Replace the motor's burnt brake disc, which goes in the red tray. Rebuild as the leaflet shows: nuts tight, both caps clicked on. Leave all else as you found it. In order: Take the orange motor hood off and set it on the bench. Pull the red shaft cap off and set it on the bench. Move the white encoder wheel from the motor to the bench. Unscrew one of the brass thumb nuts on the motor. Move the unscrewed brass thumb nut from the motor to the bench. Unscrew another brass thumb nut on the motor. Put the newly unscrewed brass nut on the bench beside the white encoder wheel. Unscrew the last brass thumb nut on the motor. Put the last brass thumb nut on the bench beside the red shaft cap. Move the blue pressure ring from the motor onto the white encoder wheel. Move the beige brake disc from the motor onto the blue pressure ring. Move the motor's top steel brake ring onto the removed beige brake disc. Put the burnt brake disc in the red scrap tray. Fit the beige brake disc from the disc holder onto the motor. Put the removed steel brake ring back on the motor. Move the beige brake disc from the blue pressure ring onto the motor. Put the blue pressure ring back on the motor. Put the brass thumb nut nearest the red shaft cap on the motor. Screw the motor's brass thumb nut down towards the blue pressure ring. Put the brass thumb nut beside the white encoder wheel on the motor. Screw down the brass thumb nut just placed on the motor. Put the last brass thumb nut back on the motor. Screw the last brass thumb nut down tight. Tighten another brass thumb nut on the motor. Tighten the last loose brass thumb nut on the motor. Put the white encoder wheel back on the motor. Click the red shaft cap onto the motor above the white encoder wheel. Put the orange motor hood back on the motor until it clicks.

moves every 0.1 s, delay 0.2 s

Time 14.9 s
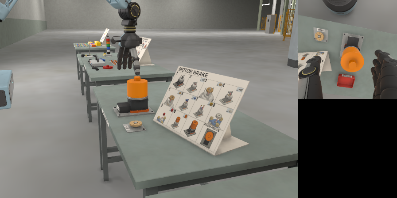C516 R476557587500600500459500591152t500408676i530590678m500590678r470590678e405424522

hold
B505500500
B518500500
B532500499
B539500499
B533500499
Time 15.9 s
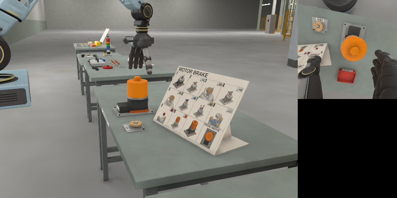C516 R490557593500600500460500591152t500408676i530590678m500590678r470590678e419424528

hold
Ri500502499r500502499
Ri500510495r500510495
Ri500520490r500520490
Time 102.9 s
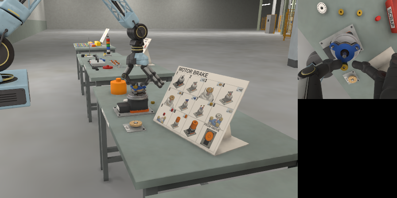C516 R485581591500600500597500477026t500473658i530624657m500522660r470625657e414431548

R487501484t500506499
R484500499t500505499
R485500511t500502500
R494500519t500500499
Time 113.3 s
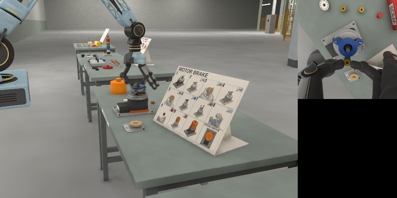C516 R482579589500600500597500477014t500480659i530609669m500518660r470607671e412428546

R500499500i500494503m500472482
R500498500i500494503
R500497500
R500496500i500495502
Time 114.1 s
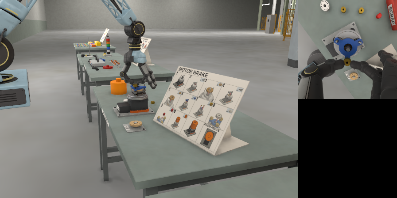C516 R482578589500600500597500477014t500480659i530597675m500518661r470603674e411428546

R500492499
hold
hold
hold
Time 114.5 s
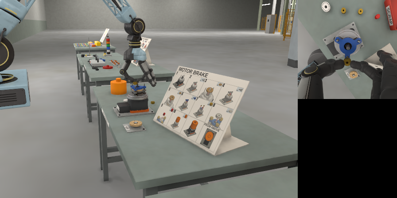C516 R482575589500600500597500477014t500480659i530595676m500518661r470603674e410426544

R509491508500494500500
R518483518500487500500
R530478531500476500500
R538481539500467500500
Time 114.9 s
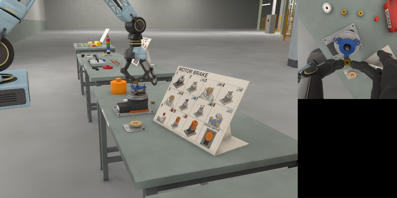C516 R484572591500600500598500482014t500480659i530595676m500518661r470603674e410426544

R545490544500460500500
R546505543500456500500
R540527539500454500500
R532545532501453500500
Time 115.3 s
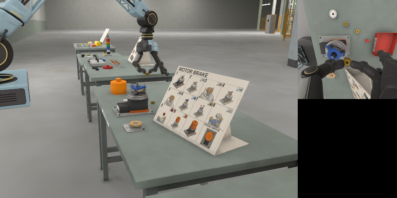C516 R500566606500600499595500530014t500480659i530595676m500518661r470603674e420434547

R522558523501455500500
R515564516501457500500
R509565511501463499500
R506563507501470499500
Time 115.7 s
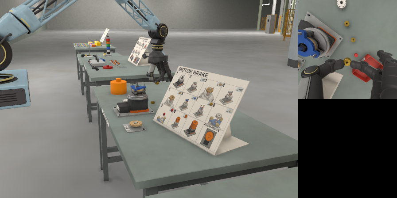C516 R512585618499600499557502582014t500480659i530595676m500518661r470603674e437453552

R502553502501481499500
R501541499
R500528498501498499500
R500519499
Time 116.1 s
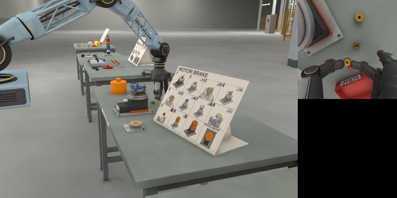C516 R515608621499600499523501597014t500480659i530595676m500518661r470603674e448470555

R499510500
hold
hold
Rt500518487m500473483
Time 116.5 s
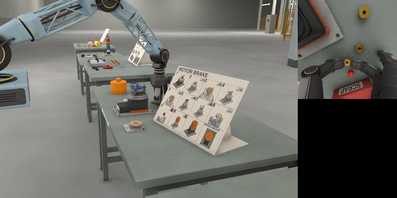C516 R515615620500600500523500597014t500480659i530596675m500518661r470603674e450474555

Rt500514491m500479488r500504498
Rt500505497m500492497r500502499
R499501500t500499500i500500501m500499500r500499500
Ri500501500m500501500r500498501
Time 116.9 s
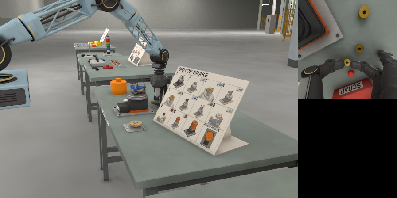C516 R515615620500600501523499597014t500480659i530596675m500518661r470604673e450474555

Rt500498500i500500499
Rt500498500i500501499m500502499
Rt500496500i500503498m500504499r500503498
Rt500495500i500507496m500505500r500509494
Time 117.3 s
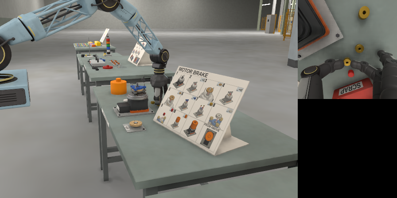C516 R515615620500600501523499597016t500479658i530596675m500518661r470603673e450474555

Ri500516491m500504500r500514490
Rt500498500i500521487r500514490
R500496499i500520486r500513490
R499487499r500509493
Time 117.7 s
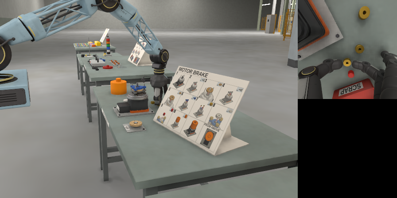C516 R515615620500600500523500597025t500475658i530608669m500523661r470613667e450475556

R499479499
R499478499i500503498
R500483499r500502498
R500491500
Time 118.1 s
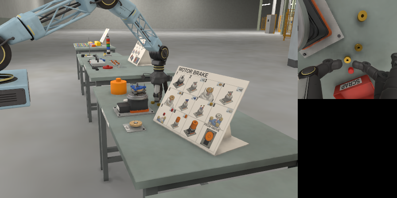C516 R514609620500600500523500597026t500474658i530623658m500523660r470623659e449471555

hold
Rr500503497
hold
Rm500501501
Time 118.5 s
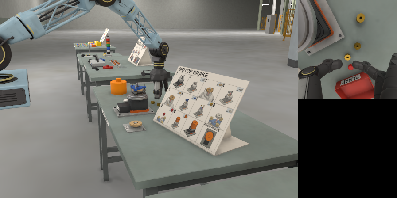C516 R514606620500600500523500597026t500474658i530625657m500523660r470622659e448469554

Rt500490510m500511509
Rt500468520m500533519
Rt500450519m500551517
Rt500447509m500554508
Rt500460499
Rt500477496m500518497
